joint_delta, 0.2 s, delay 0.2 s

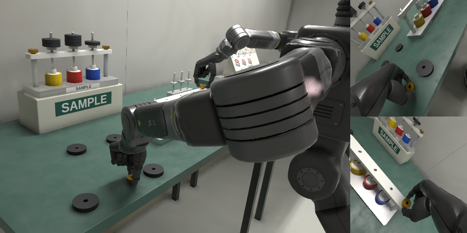R joints 91 48 -87 119 59 -71 59, 467 -127 1002, 1 0 -100, 96 29 0, 14, tips 15 27 124, 15 65 125, 7 45 70, -10 42 62, -22 41 56. L joints 92 100 -117 121 82 -31 -9, 328 391 867, 0 0 -100, -87 49 0, 12, tips 15 -28 124, 15 -65 125, 7 -45 63, -10 -43 56, -22 -42 51. Torso joints 310. Base. Camera -119 847 1272, 55 -76 -35, -79 -61 9

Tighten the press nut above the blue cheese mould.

R500499500500501499501503t489500500i511501500r500500500l500500500 L500500500500500500500488t501487496i502512497r500500500l501500500 B500500500
